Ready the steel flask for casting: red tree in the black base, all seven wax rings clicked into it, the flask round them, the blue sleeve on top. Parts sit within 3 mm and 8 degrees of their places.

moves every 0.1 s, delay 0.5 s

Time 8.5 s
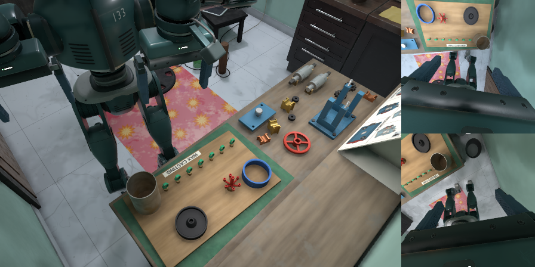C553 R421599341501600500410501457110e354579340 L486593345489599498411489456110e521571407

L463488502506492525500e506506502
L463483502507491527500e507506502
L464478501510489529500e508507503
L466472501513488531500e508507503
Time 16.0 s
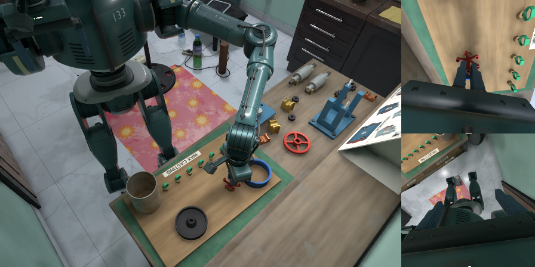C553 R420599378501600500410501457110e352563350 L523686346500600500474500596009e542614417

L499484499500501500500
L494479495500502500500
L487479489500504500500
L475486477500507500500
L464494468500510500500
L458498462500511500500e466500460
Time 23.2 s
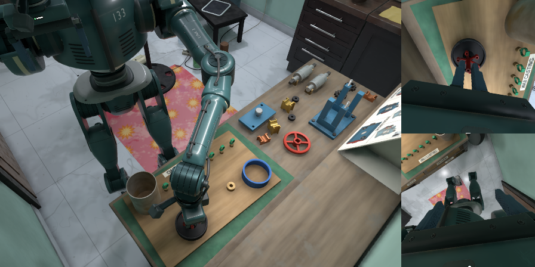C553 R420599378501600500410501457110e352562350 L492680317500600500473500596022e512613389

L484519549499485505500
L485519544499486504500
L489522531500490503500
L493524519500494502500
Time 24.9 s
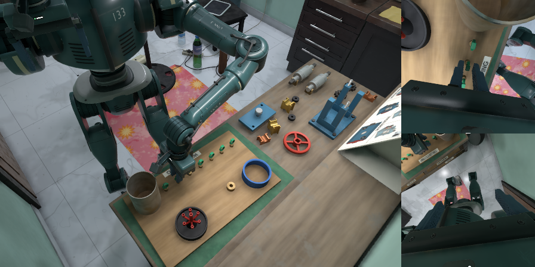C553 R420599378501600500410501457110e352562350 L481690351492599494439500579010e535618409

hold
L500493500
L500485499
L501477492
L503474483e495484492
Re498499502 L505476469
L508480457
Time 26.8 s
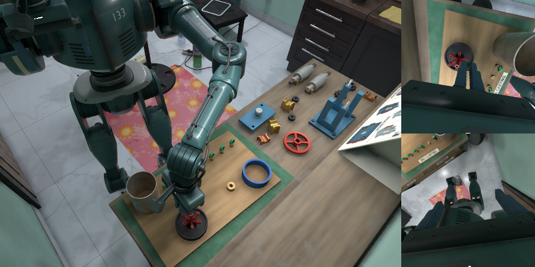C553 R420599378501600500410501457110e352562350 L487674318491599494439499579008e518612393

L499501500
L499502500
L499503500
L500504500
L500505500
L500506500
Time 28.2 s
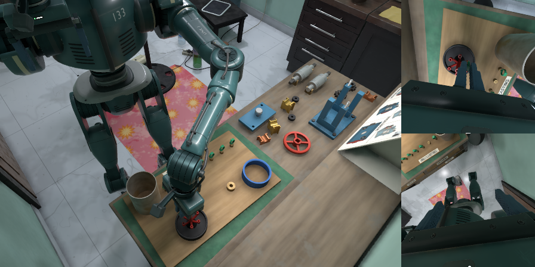C553 R420599378501600500410501457110e352562350 L486679318491599494439500579008e517615392

hold
L499498500
hold
hold
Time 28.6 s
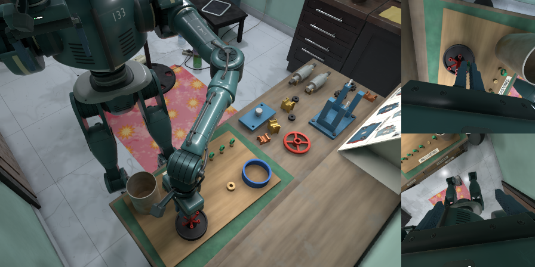C553 R420599378501600500410501457110e352562350 L486679318492599494439500579008e517615392

L500502500
L500504500
hold
L500502500500499500504
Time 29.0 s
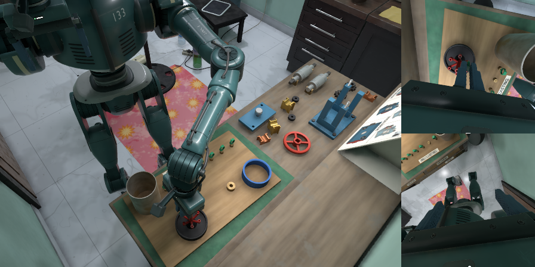C553 R420599378501600501410501457110e352562350 L486677318492599494439500579008e517614392

hold
hold
hold
hold
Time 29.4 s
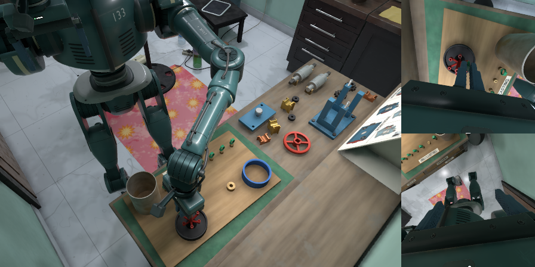C553 R420599378501600500410501457110e352562350 L486678318492599494439500579008e517615392

hold
L501494501
L501488503500500500510e505490503
L501489511
L502495523
L504502537
L505509547
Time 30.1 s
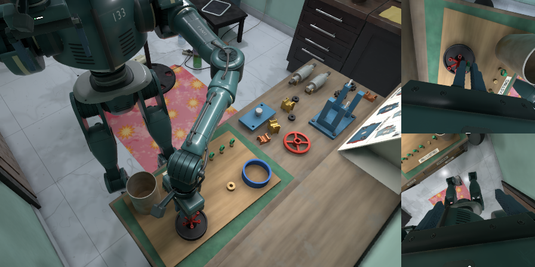C553 R420599378501600500410501457110e352562350 L486679318492599494438500579012e517615392

L505513552
L505515553501501501500e530502533
L505514548e525500531
L505515543
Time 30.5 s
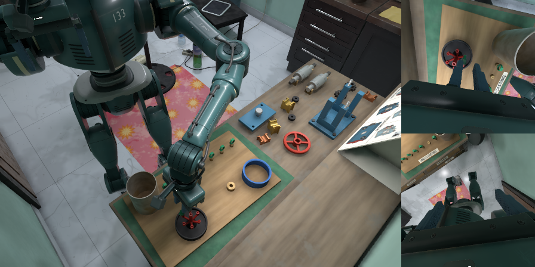C553 R420599378501600501410501457110e352562351 L487675323492599493438500579022e522612396

L503518530
L502521518
L500518508
L500512502
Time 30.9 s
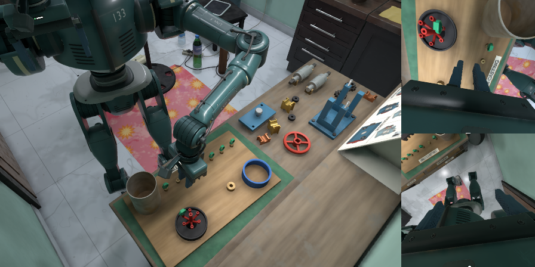C553 R420599378501600501410501457110e352562350 L489679344491599493439500579022e536613409

L499506500
hold
hold
hold
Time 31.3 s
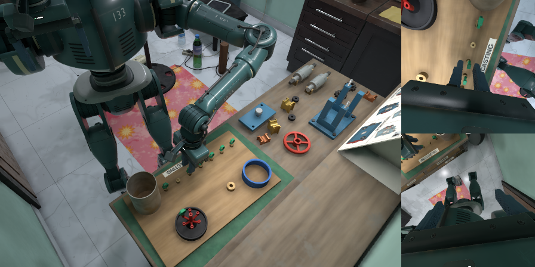C553 R420599378501600501410501457110e352562350 L490687357491599494439500579022e542615418

L500500500500500500485
hold
hold
hold
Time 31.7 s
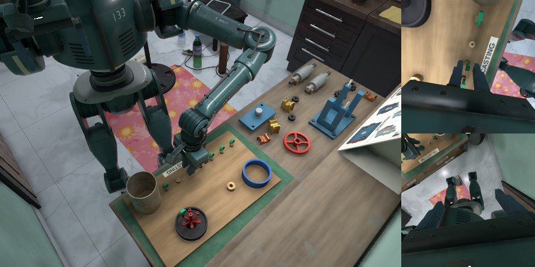C553 R420599378501600500410501457110e352562350 L490690358491599494439499579022e542617418

hold
hold
hold
hold
L501494499
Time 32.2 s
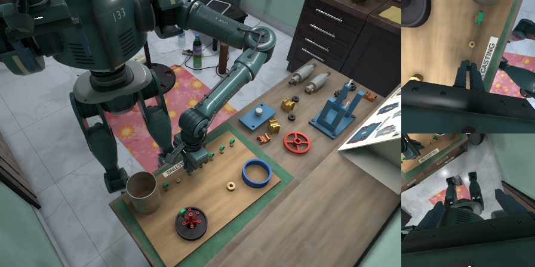C553 R420599378501600500410501457110e352562350 L490690358491599494439499579008e542617418

L501486498
L500478494
L500474487
L501476473
L503480459e483490475
L503482452
L502482450
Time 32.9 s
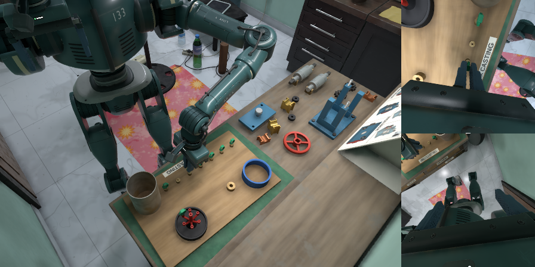C553 R420599378501600500410501457110e352562350 L490685357491599494439499579008e542615418

L502483452499499499500
L502483452
L502486455
L502490458500500500500
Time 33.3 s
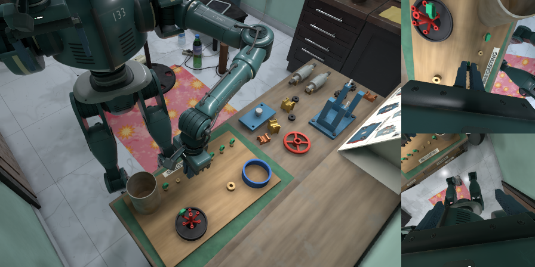C553 R420599378501600500410501457110e352562350 L491676341491599494439499579008e535611408

L502499466
L501508475
L501516485
L501519493
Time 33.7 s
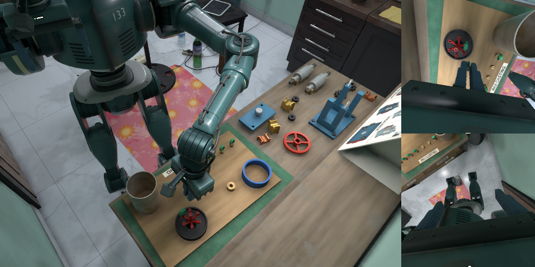C553 R420599378501600500410501457110e352562350 L492669321491599494438499579008e522609396

L501516498
L500510500
L500505500
hold
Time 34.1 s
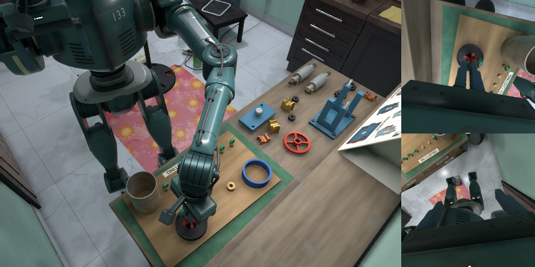C553 R420599378501600500410501457110e352562350 L492671310491599495438499579008e510612388

hold
L500500500
hold
L500501499
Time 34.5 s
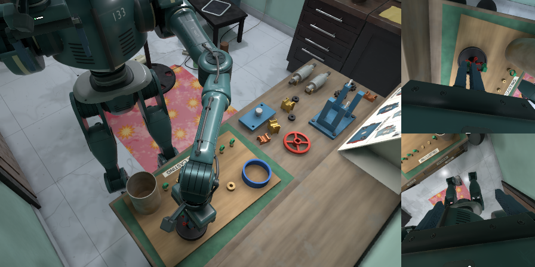C553 R420599378501600500410501457110e352562350 L493676310491599494438499579008e509614388

L501502498
L500503498
L500504500
L500505500
L500506500
L499506500
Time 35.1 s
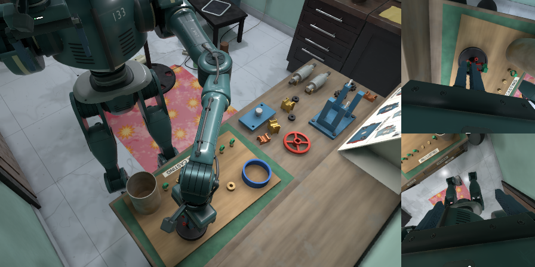C553 R420599378501600500410501457110e352562350 L493676310491599494438499579008e509615388

L500506501
L500505501
L500505501e501499501
L500503501
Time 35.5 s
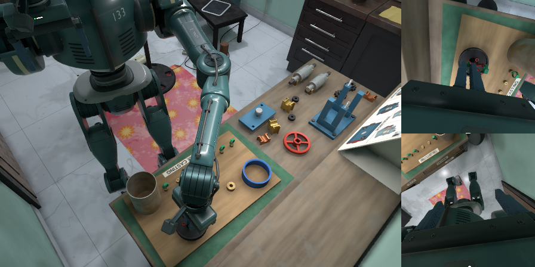C553 R420599378501600500410501457110e352562350 L493678309491599494438499579008e508616387

L500500501
L500497501
L500495501
L500495500
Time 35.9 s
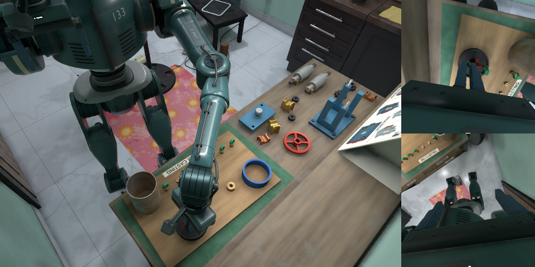C553 R420599378501600500410501457110e352562350 L493679309491599493438500579008e508616387

hold
hold
hold
L500502500
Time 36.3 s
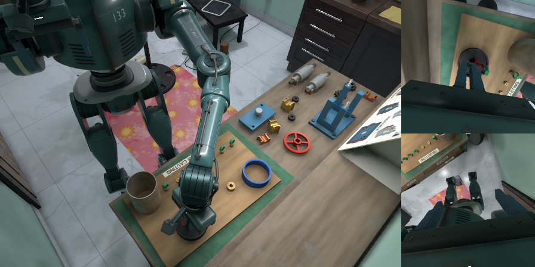C553 R420599378501600500410501457110e352562350 L493678310492599494438500579008e508615388

L500503500
L500503500
L500501500500500500504
hold
hold
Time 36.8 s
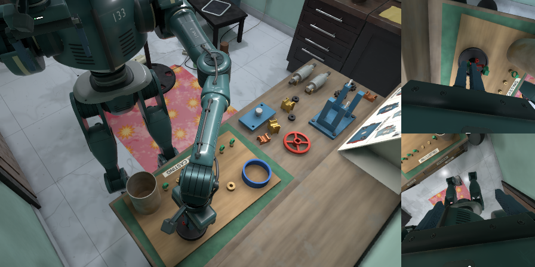C553 R420599378501600500410501457110e352562351 L493677310491599494438500579008e508615387

hold
hold
hold
L500494501
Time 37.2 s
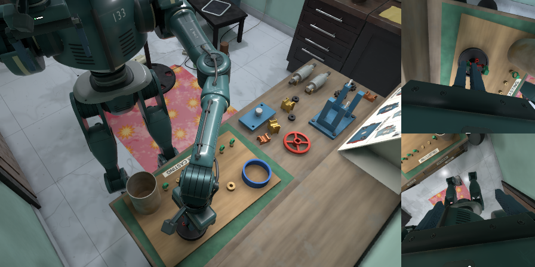C553 R420599378501600500410501457110e352562351 L493678310491599494438499579012e508615387

L501489504500500500510
L503490514
L504496527
L506503541e545495529
L506507552e547495535
L507510558
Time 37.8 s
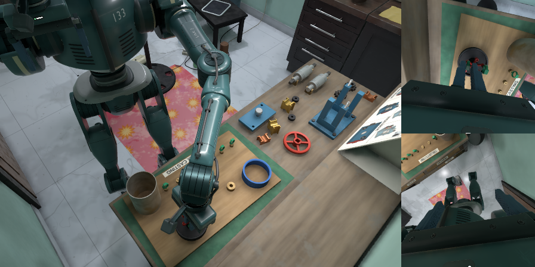C553 R420599378501600501410501457110e352562350 L493676310492599494438500579017e510614388

L508510558
L508512558
L508511556
L508511554501501500500e524500539
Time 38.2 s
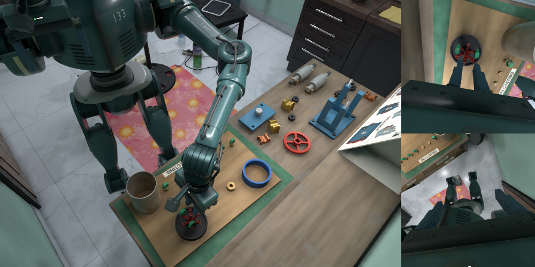C553 R420599378501600501410501457110e352562351 L495676326492599493438500579022e527612399

L507511548e520500537
L505516534e512504525
L503520520e506507514
L501518509
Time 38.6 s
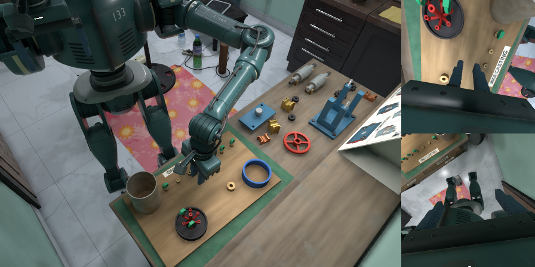C553 R420599378501600501410501457110e352562350 L497680347492599493438500579022e539612413

L500513503
L500507500
hold
hold
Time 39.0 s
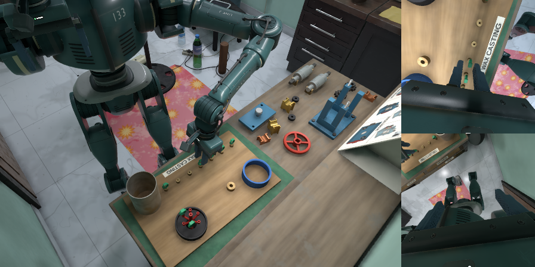C553 R420599378501600500410501457110e352562350 L500686364492599493439500579022e547613427

hold
L500500500500500500485
hold
hold
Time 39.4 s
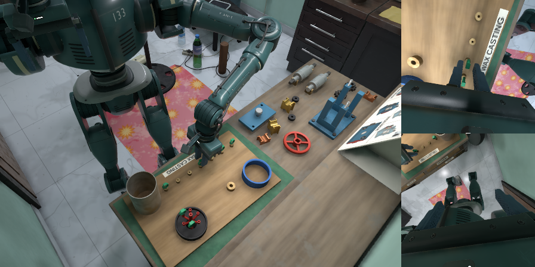C553 R420599378501600500410501457110e352562350 L500690366492599494439500579022e547616428

hold
hold
hold
hold
hold
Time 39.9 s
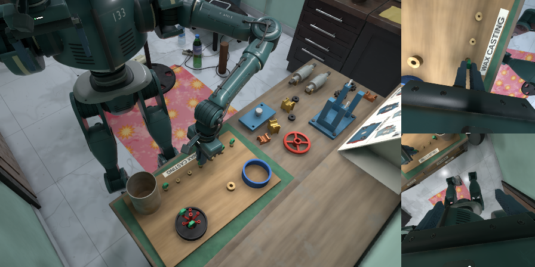C553 R420599378501600500410501457110e352562350 L500690366492599494439500579009e547616428

L500492500
L500485499
L499478494
L498476485
L495478470
L491484457500501500500
L489486449e477494460
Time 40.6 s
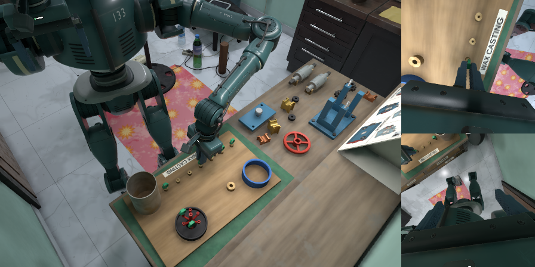C553 R420599378501600500410501457110e352562350 L500687365492599494439500579008e547614429

L489487448e474494461
L490487450e471496462
L491488454499501500500e472498468
L493490461e473497471
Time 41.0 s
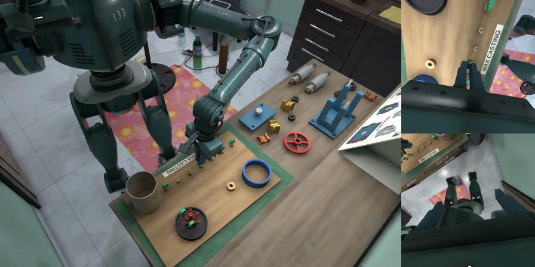C553 R420599378501600500410501457110e352562350 L499679357491599494439500579008e545612424

L494494468
L497502478
L498510487
L499512494
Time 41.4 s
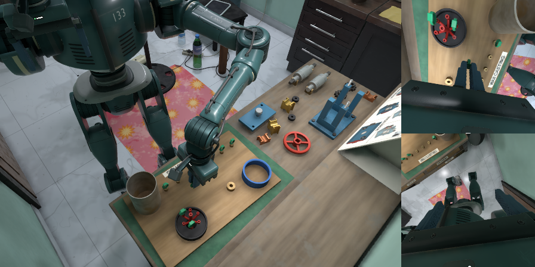C553 R420599378501600500410501457110e352562350 L494673333491599494440499580008e532610404

L500510498
hold
L500502500
hold
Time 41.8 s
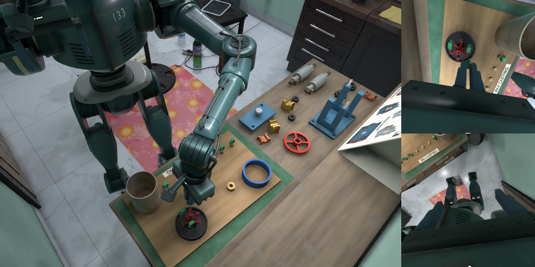C553 R420599378501600500410501457110e352562350 L492673323491599494440499580008e525610398

hold
L500500501
L501501502
L501502501
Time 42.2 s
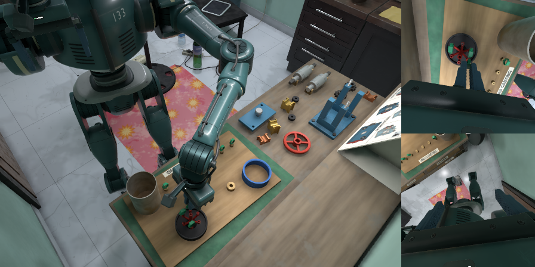C553 R420599378501600500410501457110e352562350 L492676322491599494440500580008e523612396

L500504501
L500505500
L500505500
L500506500
L500506500
L500505500
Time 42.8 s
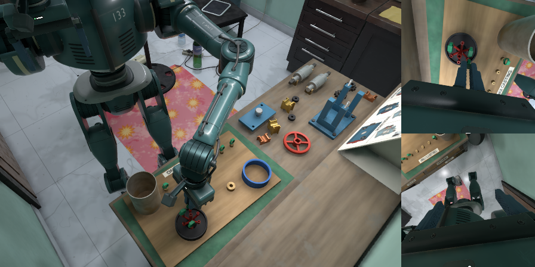C553 R420599378501600500410501457110e352562350 L492676323491599493440500580008e524612397

L500505499
L500502499
L500499500
L500496500
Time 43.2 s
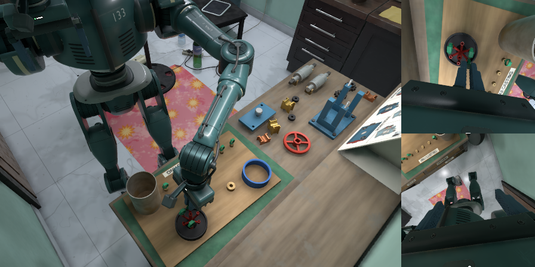C553 R420599378501600500410501457110e352562350 L492679323491599493440500580008e523614397

L500494500
hold
hold
hold
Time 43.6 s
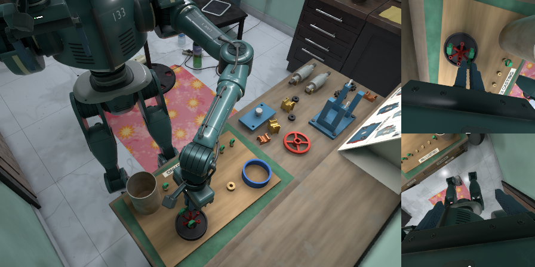C553 R420599378501600500410501457110e352562350 L492679323491599494440500580008e523614397

L500502500
L500504500
hold
L500502500500500500504
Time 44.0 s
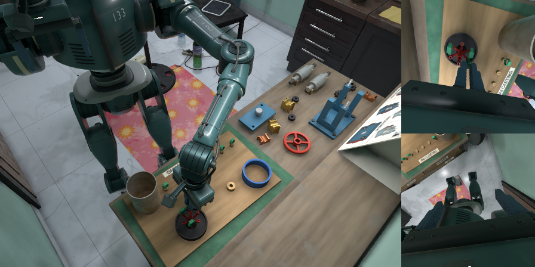C553 R420599378501600500410501457110e352562350 L492677323491599494440500580008e524613397

hold
hold
hold
hold
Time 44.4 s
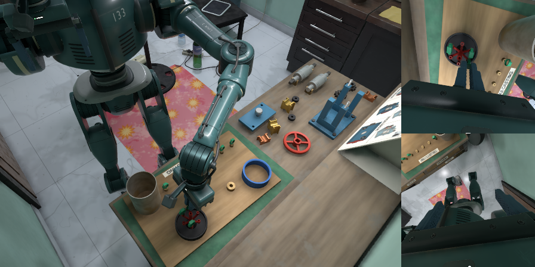C553 R420599378501600500410501457110e352562350 L492678323491599494440500580008e523614397

hold
L500493501
L501488503500500500510
L504489510
L507495519
L512502532e526496524
L516508543e532497533
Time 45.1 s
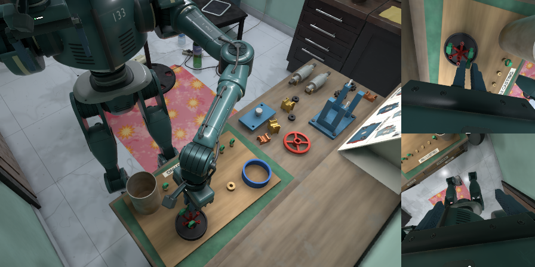C553 R420599378501600500410501457110e352562350 L492679323491599494440500580012e524613397

L518511550e534499540
L519511553501499500500
L519510553
L519510553
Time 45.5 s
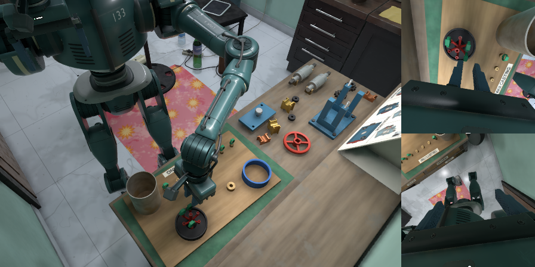C553 R420599378501600501410501457110e352562350 L494675329491599493440500580022e531611403

L517510550
L515510543
L510514530
L506519518
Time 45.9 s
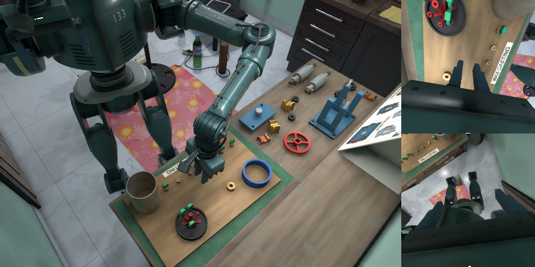C553 R420599378501600501410501457110e352563351 L501679347492599493440500580022e541611416

L503517508
L501512502e500501500
L500506500
L500503500
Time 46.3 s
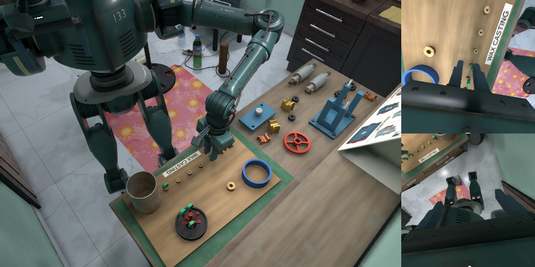C553 R420599378501600500410501457110e352563351 L508683368492599493439500580022e550613435

hold
hold
L500499500500500500485
hold
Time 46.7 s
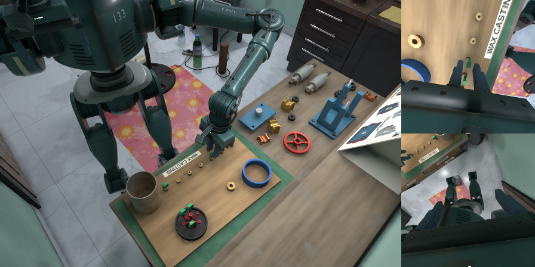C553 R420599378501600500410501457110e352562350 L509690372492599494439500580022e551614439

hold
hold
hold
hold
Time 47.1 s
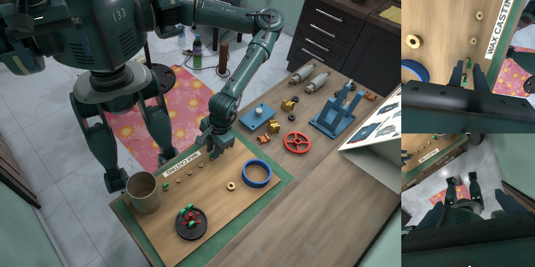C553 R420599378501600501410501457110e352562350 L510690373492599494439500580022e551615439

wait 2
L500493500
L500485499
L498478493
L496477483
L494481468
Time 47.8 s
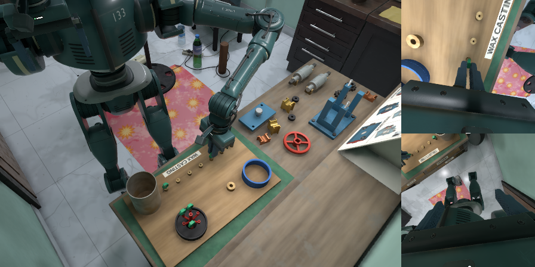C553 R420599378501600500410501457110e352562350 L510690373492599494439500580008e551615439

L491487455
L489490448e481497455
L489490446e477494454
L490489446
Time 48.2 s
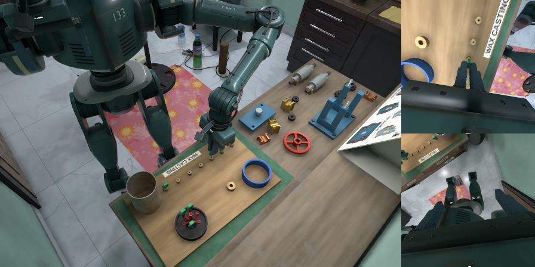C553 R420599378501600500410501457110e352562350 L509683371492599494439500580008e551613439

L490489446
L490489447499501500500
L491491450
L492492457
